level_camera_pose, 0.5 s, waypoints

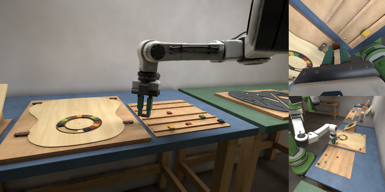R 9 241 636, -4 100 -3, 96 3 -26, 22. Base. Camera 295, 1 27 96, 100 -4 0
R502560409496600497596503474022 B500500500

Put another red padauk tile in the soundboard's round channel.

R454561399494600495593507535013
